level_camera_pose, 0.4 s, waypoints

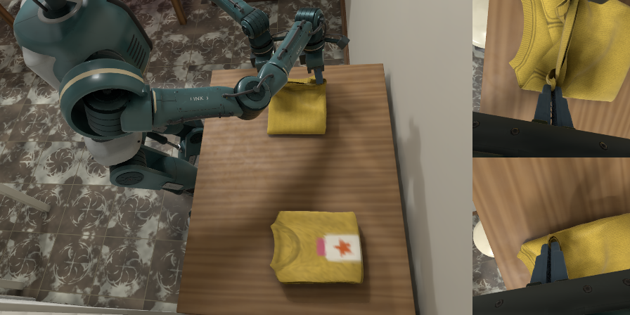R 127 857 682, 17 97 -18, -11 -17 -98, 3. L -17 855 691, 17 97 -18, -10 -17 -98, 4. Base. Camera 921, -14 89 44, 99 16 0
R532714420517597482489483402003 L496714423517597482490483402004 B500500500

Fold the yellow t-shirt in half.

R532718423517597482489484402000 L496718426518597482490483402000
